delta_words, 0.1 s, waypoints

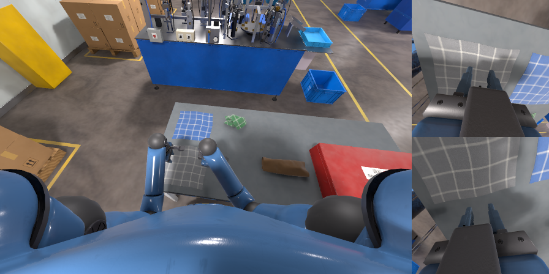R 11 728 290, 2 99 10, 14 -10 99, 36. L -203 735 319, 2 100 10, 14 -10 99, 36. Base. Head 0 58. Camera 1616, 0 85 53, 100 0 0

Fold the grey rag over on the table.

R right 2 tipaway 0 L right 2 up 1 tipaway 0 B502513502
